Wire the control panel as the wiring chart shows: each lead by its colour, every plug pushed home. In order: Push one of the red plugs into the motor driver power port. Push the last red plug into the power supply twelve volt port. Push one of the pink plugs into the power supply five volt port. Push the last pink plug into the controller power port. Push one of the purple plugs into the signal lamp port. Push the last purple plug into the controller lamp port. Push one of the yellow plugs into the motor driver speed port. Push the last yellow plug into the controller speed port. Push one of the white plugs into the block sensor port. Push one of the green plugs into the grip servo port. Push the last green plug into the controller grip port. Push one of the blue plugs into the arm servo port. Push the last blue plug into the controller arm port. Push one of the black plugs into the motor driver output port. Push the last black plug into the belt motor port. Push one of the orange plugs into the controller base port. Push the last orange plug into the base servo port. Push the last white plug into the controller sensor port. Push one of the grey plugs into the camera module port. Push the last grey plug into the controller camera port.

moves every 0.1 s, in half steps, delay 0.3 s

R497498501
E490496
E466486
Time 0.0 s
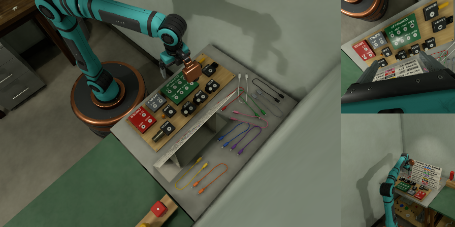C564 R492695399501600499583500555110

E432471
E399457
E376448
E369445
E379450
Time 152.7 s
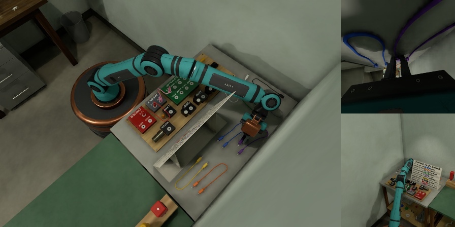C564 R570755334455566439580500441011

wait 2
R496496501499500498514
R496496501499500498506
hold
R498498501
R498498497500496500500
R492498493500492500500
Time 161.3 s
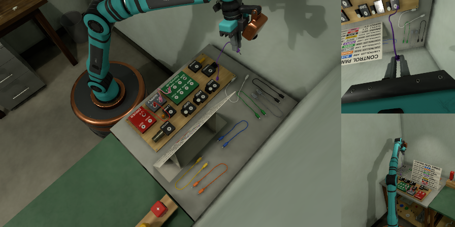C564 R552660396525593475568502574011

R440494536513486517500
R441496531513486518500
R444496524513488518500
R446498519511488517500
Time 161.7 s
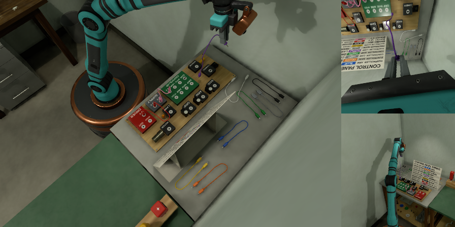C564 R540660406515598489558501582011

R447496517510490515500
R447496516509490515500
R450496518509490516500
R454498517508490514500
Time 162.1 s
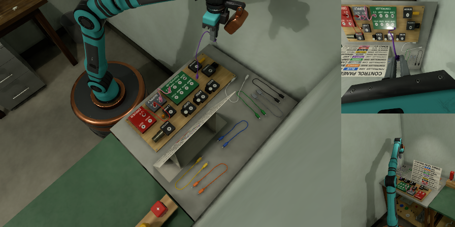C564 R530660411505600497551500586011

R460496515506492511500
R467496510505494509500
R476496505504496507500
R484498504503496505500
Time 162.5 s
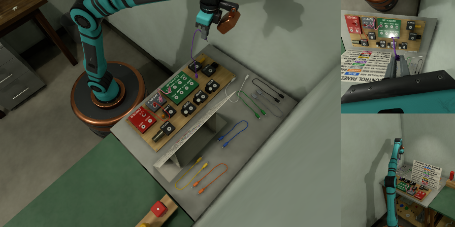C564 R522659414496600502546500589011

hold
hold
hold
hold
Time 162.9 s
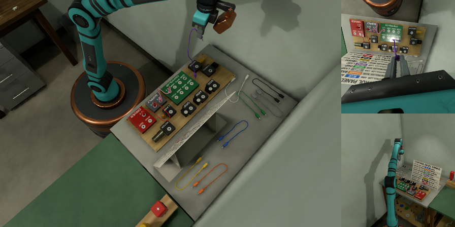C564 R518659415492600504543500590011

hold
hold
hold
hold
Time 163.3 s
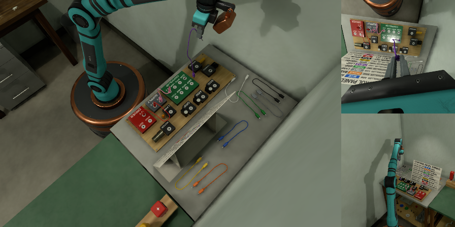C564 R518659415492600504543500590011

hold
hold
hold
hold
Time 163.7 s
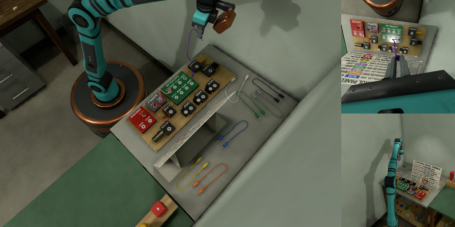C564 R518659415492600504543500590011

hold
hold
hold
hold
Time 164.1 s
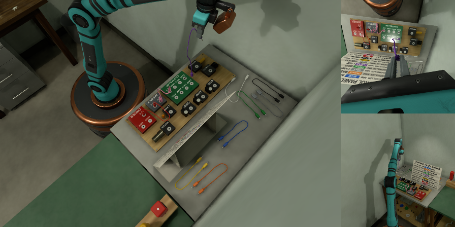C564 R518659415492600504543500590011

hold
hold
hold
hold
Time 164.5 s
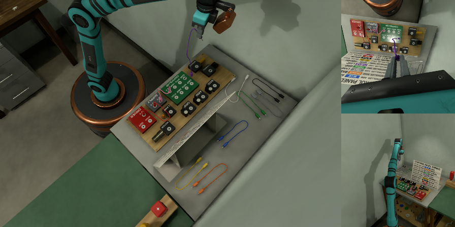C564 R518659415492600504543500590011

hold
hold
hold
hold
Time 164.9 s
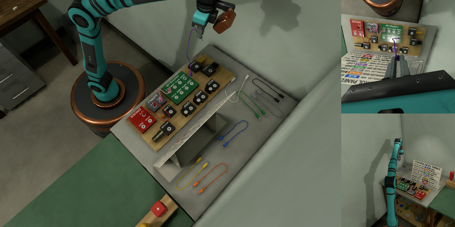C564 R518659415492600504543500590011

hold
hold
hold
hold
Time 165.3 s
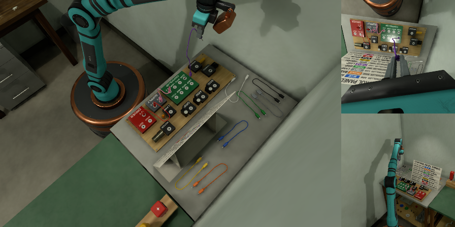C564 R518659415492600504543500590011

hold
hold
hold
hold
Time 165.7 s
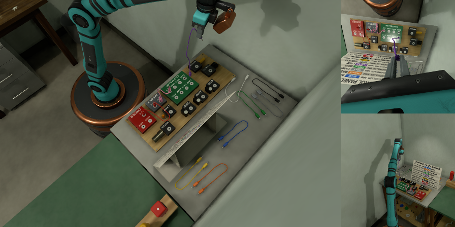C564 R518659415492600504543500590011

R496500500
R494504501
R493510503
R493514503
R491520504
R489524505
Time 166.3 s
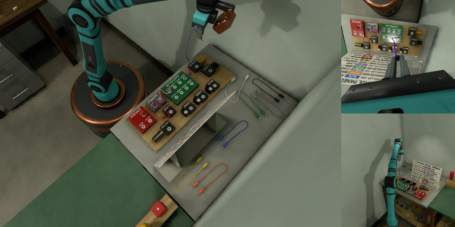C564 R518660415492600504543500590011

R491524504
R491524504
R494524501
R495524498
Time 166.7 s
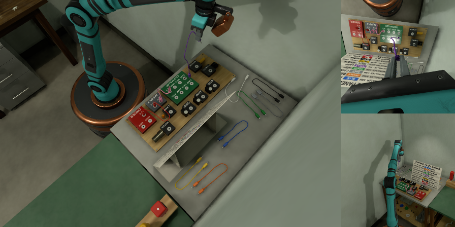C564 R517663415491600504543500590011

R492522493500496500500
R487522486500490500500
R478518477502484499500
R473516468503482501500
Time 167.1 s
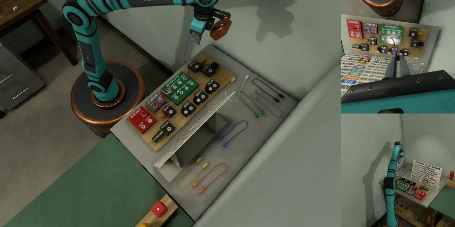C564 R516668416492600504543500590011

R470516463501478502500
R471518462501476502500
R470520462499474504500
R468520461501474504500
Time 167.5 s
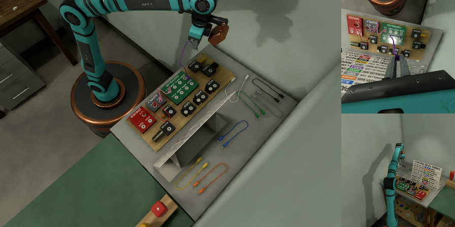C564 R513673412491600504535499594011

R466526463500474506500
R462528465499472506500
R460534466499470508500
R460536466499468508500
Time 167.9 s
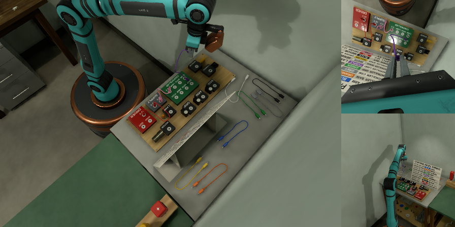C564 R508677404488599503520499598011

R460538467499466510500
R462536467498466510500
R461538466500468510500
R463540470499468510500
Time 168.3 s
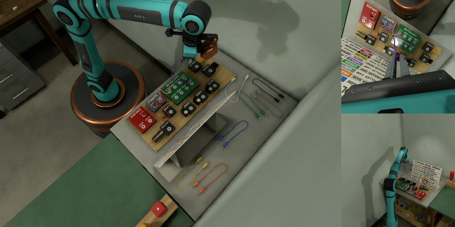C564 R501683398483599500501500600011

R464542472496468512500
R469542473496468511500
R473546475495468513500
R478548476494470513500
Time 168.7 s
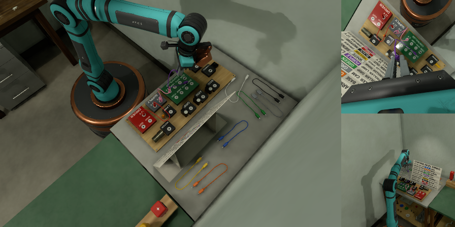C564 R495691392477597496481499598011

R480550478491470514500
R481550479490470513500
R481550480491470514500
R484548480491470513500
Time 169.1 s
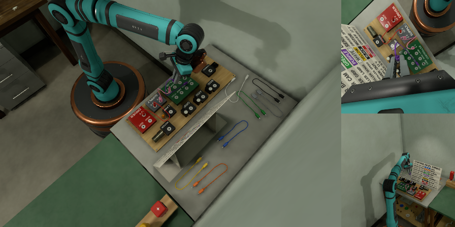C564 R490700387471595488461500592011

R484548481492470514500
R485548480491470513500
R483550480490470513500
R487550479487470513500
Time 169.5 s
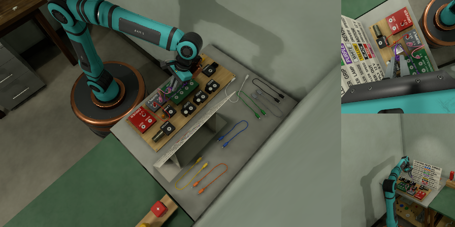C564 R487710383466591477444501583011

R488552481486470512500
R489552480484472513500
R489552483487474512500
R490550482488476510500
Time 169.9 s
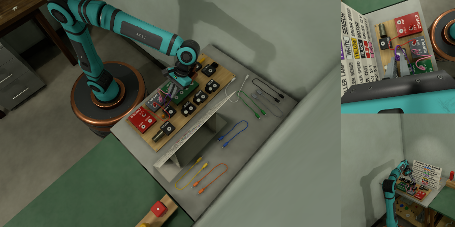C564 R485719379464586465430500571011

R492548486489480509500
R495542489491486504500
R497534495495492503500
R496526498498496501500
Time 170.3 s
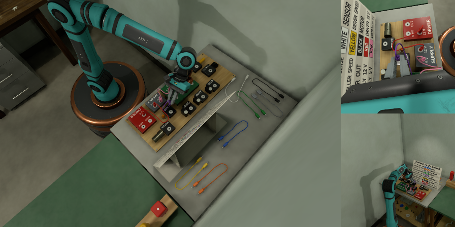C564 R483729376465580451419499558011

R497518499
R498510501
hold
hold
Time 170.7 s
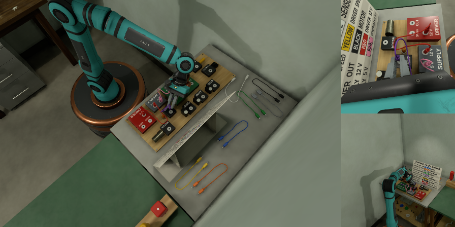C564 R483736374466577446415499553011

hold
R496502500498500501500
R496508500496500500500
R497512499494500501500
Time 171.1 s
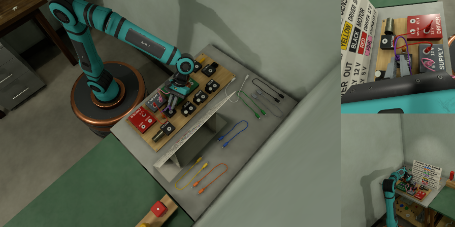C564 R483738374466577446415499552011

R498512501
R498508501497500502500
R497506502
R497504499
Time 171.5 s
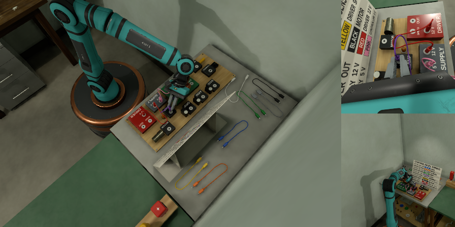C564 R483740374465575444415500552011

R497504499
R498504501
hold
R498502501
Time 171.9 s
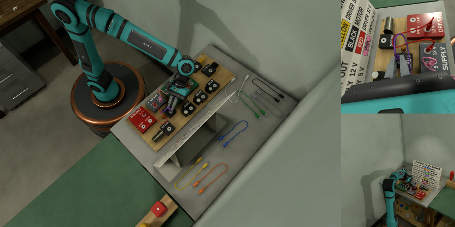C564 R483742374465574443415500552011

hold
hold
hold
hold
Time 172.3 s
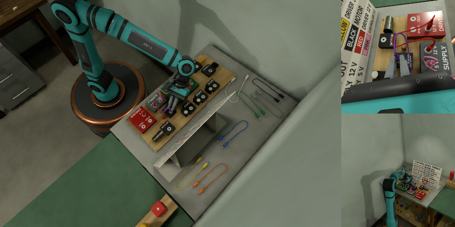C564 R483742374465574443415500552011

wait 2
R497500499
R496504500
hold
R497506499
R497504499
R497506499
R496506500
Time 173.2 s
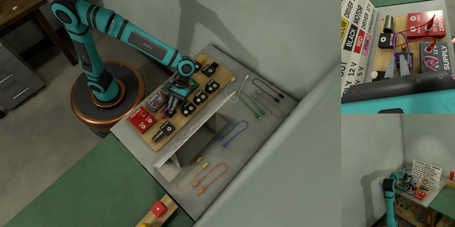C564 R483743374465574443415500552011

R496506500
R496506500
R497508499502500499500
R497510499
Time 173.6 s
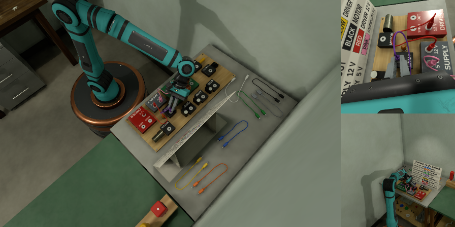C564 R483744374465574443415500552011

R497510499
R496510500
R496508500
hold
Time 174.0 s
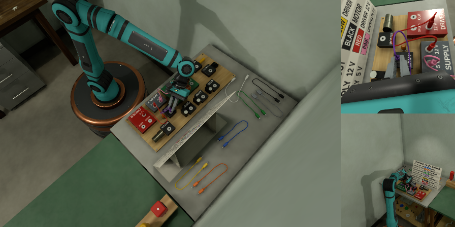C564 R483744374465574442415500552011

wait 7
R497504499
R497502499
R497500499
hold
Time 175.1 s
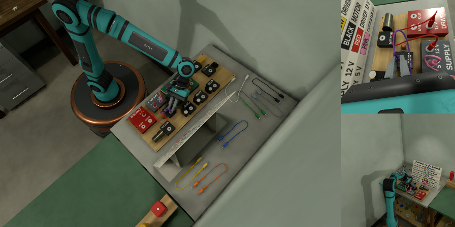C564 R483745374465574442414501552011

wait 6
R497496499
R497494499
hold
hold
hold
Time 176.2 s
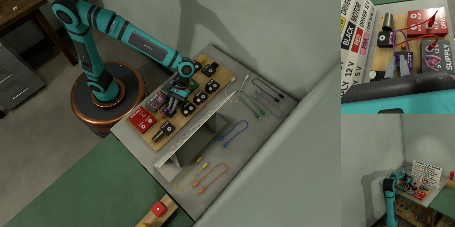C564 R483745374465574443415500552011

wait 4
R498496501
R498498501498500501514
R498498501498500501513
hold
hold
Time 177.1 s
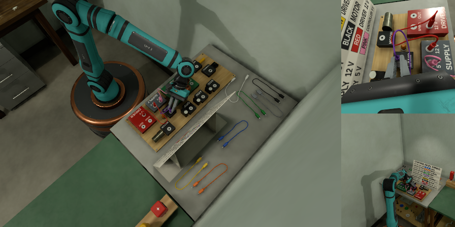C564 R483745374466575443415500552011

hold
hold
hold
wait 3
R499494503
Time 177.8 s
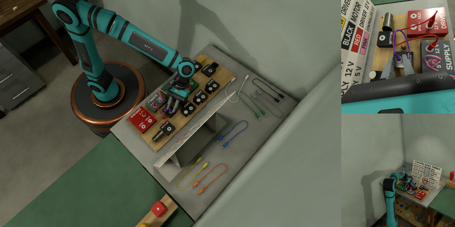C564 R483745374465574443415500552024

R500488504
R502478508
R505470511
R507464515
R507462515
R507462515
